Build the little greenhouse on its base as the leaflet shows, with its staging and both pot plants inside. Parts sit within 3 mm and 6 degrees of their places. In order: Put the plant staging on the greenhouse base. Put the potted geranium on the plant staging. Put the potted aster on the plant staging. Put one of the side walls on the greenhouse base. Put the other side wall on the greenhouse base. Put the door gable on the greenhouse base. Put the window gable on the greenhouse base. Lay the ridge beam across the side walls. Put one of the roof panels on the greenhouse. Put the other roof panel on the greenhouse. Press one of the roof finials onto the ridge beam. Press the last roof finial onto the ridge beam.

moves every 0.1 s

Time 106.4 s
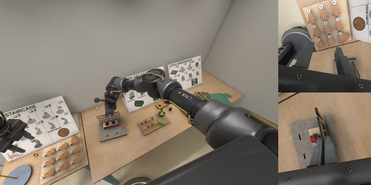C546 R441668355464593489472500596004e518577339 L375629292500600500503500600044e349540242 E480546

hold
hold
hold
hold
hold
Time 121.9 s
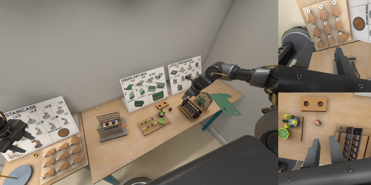C546 R586651386477595523570499572021e630560321 L375629292500600500503500600044e349540242 E480546

R573496521502516501500
R571496521502515502500e508496492
R570497520502514502500
R567498519502513501500
R559501515501511501500
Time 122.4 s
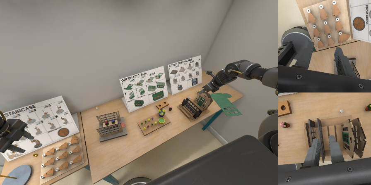C546 R621648396481593531585500552021e633559317 L375628292500600500503500600044e349540242 E480546

R548504512501508501500
R529511508
R513517504501502499500
R501513501
hold
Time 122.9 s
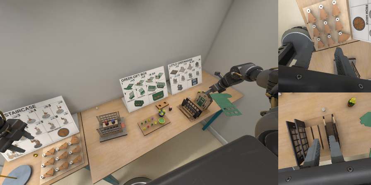C546 R634654399483593533589500546021e630563320 L375628292500600500503500600044e349540241 E480546

hold
R500500499
hold
R500504500
R501510500499500501500
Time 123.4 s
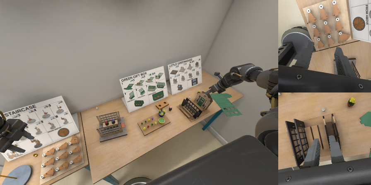C546 R634654399483593534589500545021e630563320 L375628292500600500503500600044e349540242 E480546

R501515500
R501516501
R501515501
R500515500
R500514499
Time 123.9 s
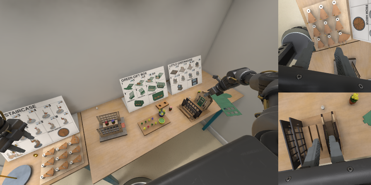C546 R635661400482593533589501546021e627568323 L375628292500600500503500600044e349540242 E480546

R500511500
R500507500
hold
hold
hold
R500500500500500500480
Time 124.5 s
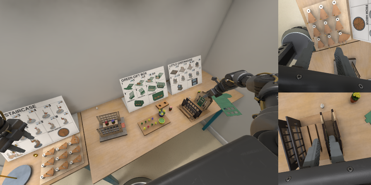C546 R635665400482593533589501545021e626570324 L375628292500600500503500600044e349540242 E480546

hold
hold
hold
hold
hold
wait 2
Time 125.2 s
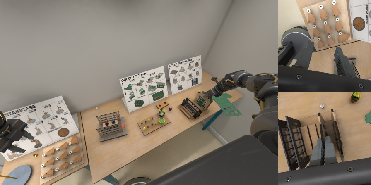C546 R635665400482593533589501546004e625570324 L375628292500600500503500600044e349540242 E480546

R500484499
R498467499
R492448499
R482440497
R466442494
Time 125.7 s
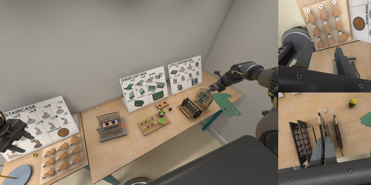C546 R632648399482593533589501545004e631560319 L375628292500600500503500600044e349540242 E480546

R450452491
R438467490
R432480490499501500500
R430490489499502500500e495494506
R429494487500502501500
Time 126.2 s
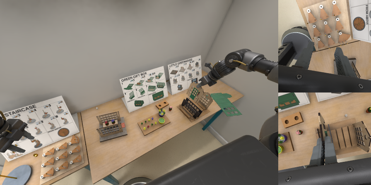C546 R603633395483593533590500544004e635554315 L375628292500600500503500600044e349540242 E480546

R430494485500502501500
R430494483500502500500
R428494481500502500500
R427496480499502500500
R428497479499503500500e466495532 Le500499500
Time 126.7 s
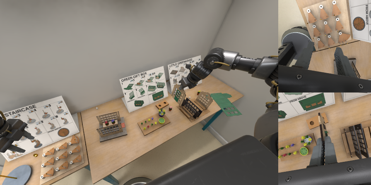C546 R569630386485593534591500541004e626553325 L375628292500600500503500600044e349540242 E480546

R429497478500503500500
R431496476500503500500
R432495475500503500500
R432494474500503500500e440488534
R432494474500503500500e433478531
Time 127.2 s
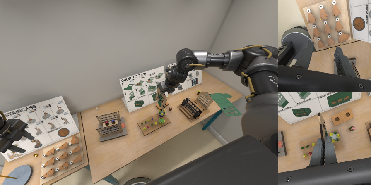C546 R535629374486593535593500536004e603551342 L375629292500600500503500600044e349540242 E480546

R432493475e424469527
R432494476499503500500e419465520
R431491477500503500500e417469513
R433492476500503500500e415471504
R432490474500502500500
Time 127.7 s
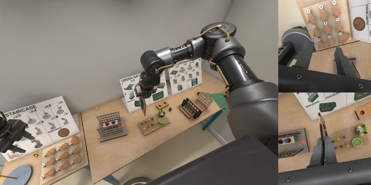C546 R502626363488593535595500531004e564536351 L375629292500600500503500600044e349540242 E480546

R432489473500502500500e419480490
R433491473500502500500e421479483
R436493475501502500500
R446498479
R458505484500501501500
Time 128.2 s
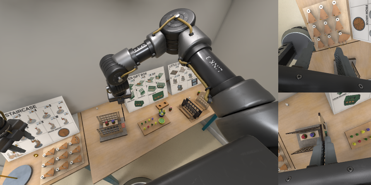C546 R471622351490593536596499528004e528529343 L375629292500600500503500600044e349540242 E480546

R477513492
R492517498e488511497
R500513500
hold
hold
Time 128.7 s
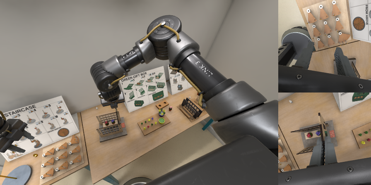C546 R465627348489593536596500528004e521532341 L375628292500600500503500600044e349539241 E480546

hold
hold
R500503501
R500505501
R499505500
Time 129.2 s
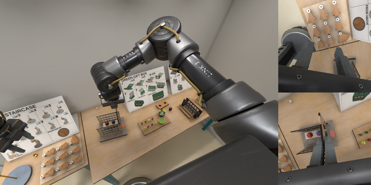C546 R464628348489593536596500528004e521533341 L375628292500600500503500600044e349540242 E480546

hold
hold
hold
R501499500
hold
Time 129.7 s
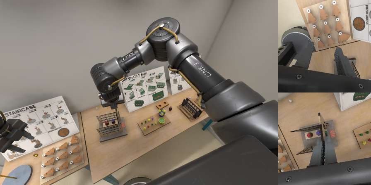C546 R464629348489593536596500528004e520534341 L375628292500600500503500600044e349540242 E480546

hold
R501499500
hold
hold
R501500500
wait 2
R500500500
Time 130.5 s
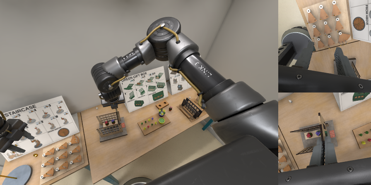C546 R465629348489593536596500528004e521533341 L375628292500600500503500600044e349540242 E480546

R499500500
R499504500
R500508500
R500515500
R501520501
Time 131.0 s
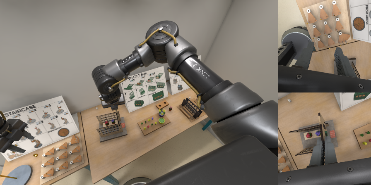C546 R464633349489593536596500528004e520536342 L375628292500600500503500600044e349540242 E480546

R501525500
R500524500
R500521499
R500515500
R500508500
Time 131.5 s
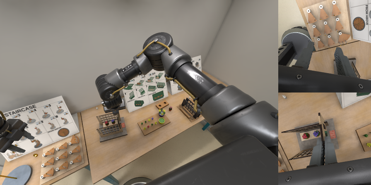C546 R464643349489593536596500528004e519544342 L375628292500600500503500600044e349540242 E480546

hold
hold
R501500499
hold
hold
R500501499
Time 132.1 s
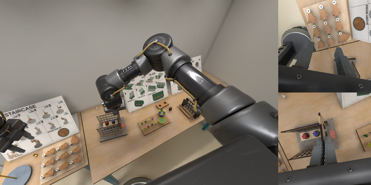C546 R464643348489593536596500528004e519545342 L375628292500600500503500600044e349540242 E480546

R500504499
R501506500
R501506500
hold
hold
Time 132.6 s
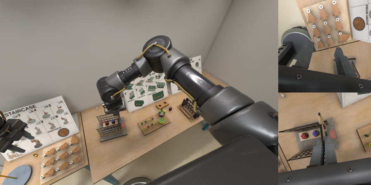C546 R465645348489593536596500528004e519547342 L375628292500600500503500600044e349540242 E480546

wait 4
R500500500
hold
hold
R500511499
R500523499
R499531499
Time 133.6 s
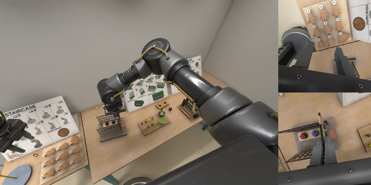C546 R464649348490593536596500528004e518550342 L375628292500600500503500600044e349540242 E480546

R499530500e495521498
R500522500
R500512500
R500506499
R500506499
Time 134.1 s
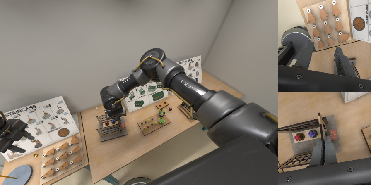C546 R464659348490593536596500528004e516557341 L375629292500600500503500600044e349540242 E480546

R501506500
R501506500
hold
R500502500
hold
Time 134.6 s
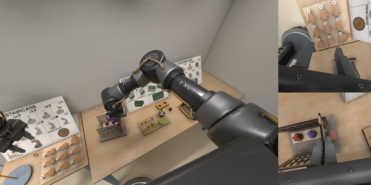C546 R464661348489593536596500528004e516559342 L375629292500600500503500600044e349540242 E480546

hold
hold
R500501500500500500516
R500500500
hold
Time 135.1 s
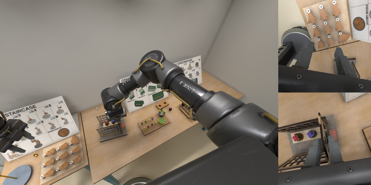C546 R464661348490593536596500528020e516559341 L375629292500600500503500600044e349540242 E480546

hold
hold
R500499499
hold
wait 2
R500483500
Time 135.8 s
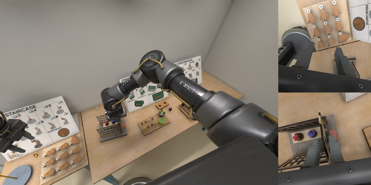C546 R464661348489593536596500528020e516559341 L375629292500600500503500600044e349540242 E480546

R505468501
R525465509
R549477517e546476519
R564488522
R568496522499499500500
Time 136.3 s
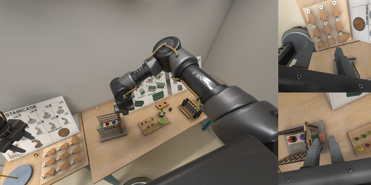C546 R479649354489592537596500528020e532548348 L375629293500600500503500600044e349540242 E480546

R568500520499498500500e569493514
R567500520500498500500
R566499520500498500500e581505504
R567498522500498500500
R568499522500498500500
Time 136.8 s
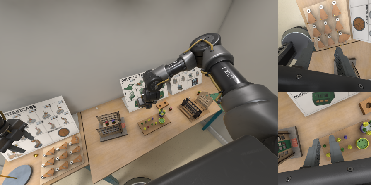C546 R512648364488593535595500531020e569548352 L375629292500600500503500600044e349540242 E480546

R567499522500497500500e581509484
R566500521
R566501521500498499500
R566500521500497500500
R567500522500497500500
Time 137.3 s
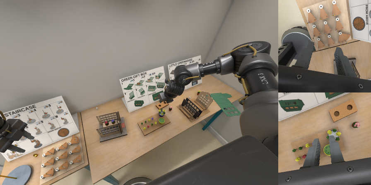C546 R544648374487593535594500535020e605550341 L375628292500600500503500600044e349540242 E480546

R568500523500497500500
R567499522500497500500
R568499521
R568499520501498500500
R568499519501497500500
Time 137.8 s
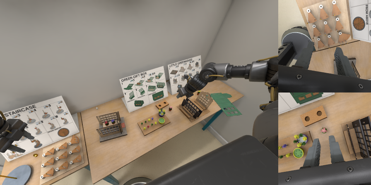C546 R577648385485593534592501539020e626553325 L375628292500600500503500600044e349540242 E480546

R568499518
R568498519500498500500
R568499519500498499500
R568498520500498499500
R568497520500498499500
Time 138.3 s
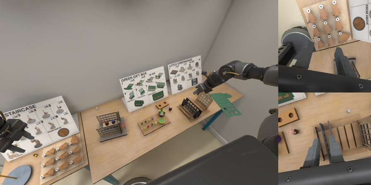C546 R610647394484593533590500543020e633554317 L375628292500600500503500600044e349540242 E480546

R568498519500498500500
R565501517
R555506515501499500500
R542509513
R524514507
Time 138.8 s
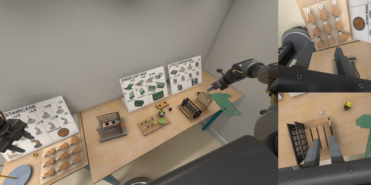C546 R638649402482593533589501546020e627559324 L375628292500600500503500600044e349540242 E480546

R510516502500500499500
R502512499
hold
hold
R500500500
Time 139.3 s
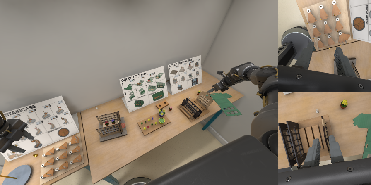C546 R641653403483593533589500546020e625563326 L375628292500600500503500600044e349540242 E480546

hold
R500504500
R501511500
R502516500
R501517500
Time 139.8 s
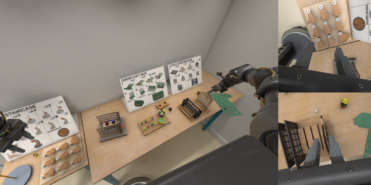C546 R641657403483593533589500546020e624566327 L375628292500600500503500600044e349540242 E480546

R500516501
R500516501
R500515500
R499512500
R499507500
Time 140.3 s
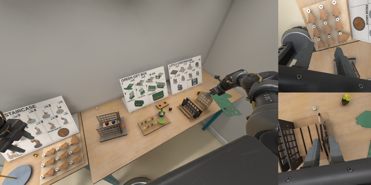C546 R641664403483593533589500546020e620572328 L375628292500600500503500600044e349540242 E480546

hold
hold
hold
R500499500500500500480
hold
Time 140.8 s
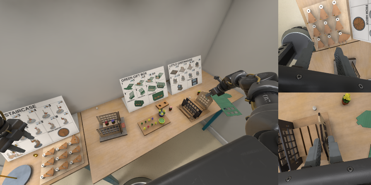C546 R641665403483593533589500545009e620573328 L375628292500600500503500600044e349540242 E480546

hold
hold
hold
hold
R500483500
R498464499
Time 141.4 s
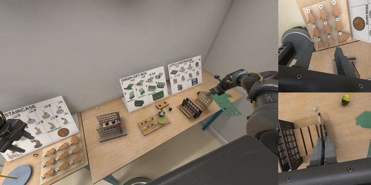C546 R641661403483593533589500546004e621571327 L375628292500600500503500600044e349540241 E480546

R489446497
R475442494
R456451490
R441465486
R432478483
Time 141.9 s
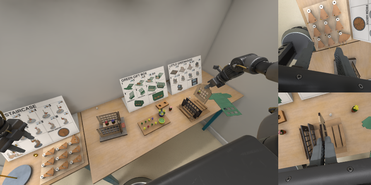C546 R623639399483593534589500545004e633553318 L375628292500600500503500600044e349540242 E480546

R431485481
R432489477
R433491472
R433492468e498494501
R435493466
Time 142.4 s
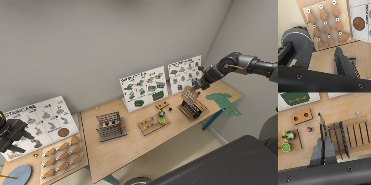C546 R591635386483593534589500545004e635551315 L375628292500600500503500600044e349540242 E480546

R436493464
R437493461
R440492459
R443491458e479490523
R448489464
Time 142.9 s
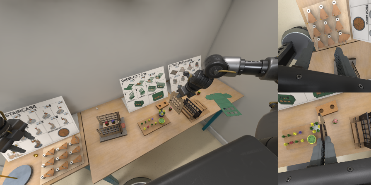C546 R562631367483593534589500545004e629549322 L375629292500600500503500600044e349540242 E480546

R455489473
R471493485
R487497494
hold
hold
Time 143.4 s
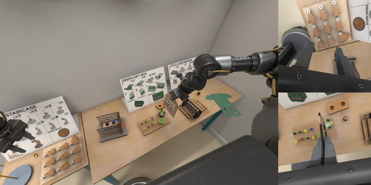C546 R552629362483593533589500545004e621546329 L375629292500600500503500600044e349540242 E480546

hold
hold
hold
R498500500
hold
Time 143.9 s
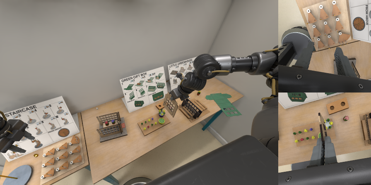C546 R552629362483593533589500545004e621546329 L375629292500600500503500600044e349540242 E480546

hold
hold
B500500505
B500500518
L499500499 B500500536
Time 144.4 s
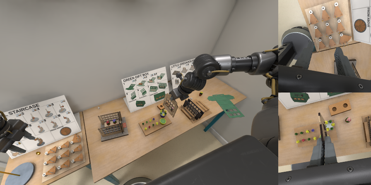C546 R551629362482593533589501546004e622546328 L375629292500600500503500600044e349540244 E480546

R497499500 B500500552
L497501498 B500500561
B500500564
B500500559
B500500547
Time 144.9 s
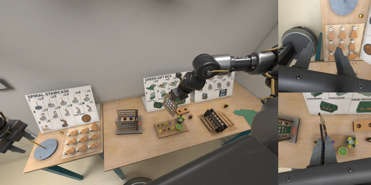C546 R551629362483593533589500546004e623546328 L375630292501600500503500600044e350540245 E480546

B500500531
B499500514
R503501500 L502499501 B491500510
L502499501 B481500515
B478500519
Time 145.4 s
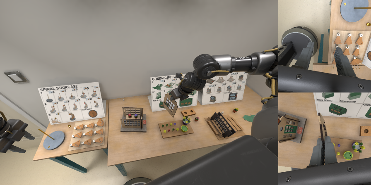C546 R552629361483593533589501545004e621546328 L375629292500600499503501600044e349540242 E480546

B486500513
hold
hold
hold
hold
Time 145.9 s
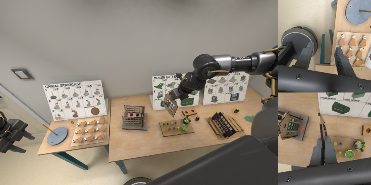C546 R552629361483593533589500545004e621546328 L375629292500600500503500600044e349540240 E480546

hold
hold
hold
hold
hold
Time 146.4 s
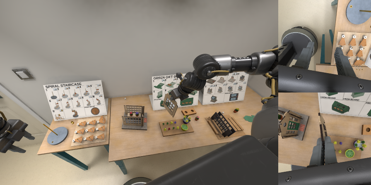C546 R552629362483593533589500545004e621546330 L375629292500600500503500600044e349540242 E480546

hold
R487495499
R471489498
R452482499500503500500
R440478500500506500500
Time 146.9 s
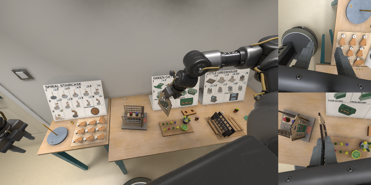C546 R539624362483593534590501543004e611543337 L375629292500600500503500600044e348540242 E480546

R433476501499510499500e421468535
R432478500499513499500e411459527
R432483499499515499500e406462518
R432490498500517500500e404466508
R430496500500517500500
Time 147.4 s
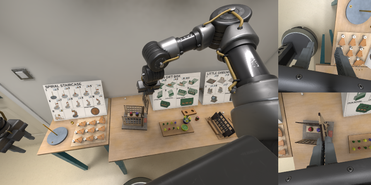C546 R506617362493593535598500521004e569526348 L375629292500600500503500600044e349540242 E480546

R428500502501517500500e409491495
R430504502501516500500
R434508502501515500500e419500483
R449516501501511501500
R466523500501507501500
